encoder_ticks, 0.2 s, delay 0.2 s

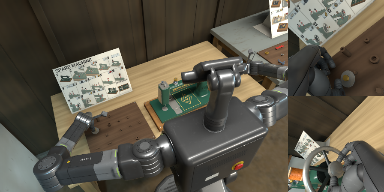R joints 66 80 -92 81 7 55 167, 451 -356 189, -5 100 0, 95 5 -31, 19, tips 15 24 107, 18 71 108, 6 45 70, -9 40 63, -21 40 56. L joints 75 76 -95 104 53 -40 46, 478 400 57, 0 0 -100, -100 0 0, 15, tips 17 -26 106, 17 -69 107, 6 -43 74, -10 -40 66, -21 -39 60. Torso joints 281. Base. Camera -276 295 1036, 64 -18 -75, -36 -93 -8
2795,2958,1005,2973,2125,2674,3948,19,15,24,107,18,71,108,6,45,70,-9,40,63,-21,40,56,2904,2916,972,3227,2654,1593,2568,15,17,-26,106,17,-69,107,6,-43,74,-10,-40,66,-21,-39,60,281,0,0,2048

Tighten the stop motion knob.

2796,2957,1005,2972,2123,2675,3950,26,14,19,107,20,75,108,6,45,69,-9,40,64,-21,40,56,2904,2916,972,3227,2654,1593,2568,15,17,-26,106,17,-69,107,6,-43,74,-10,-40,65,-21,-39,59,281,0,0,2048
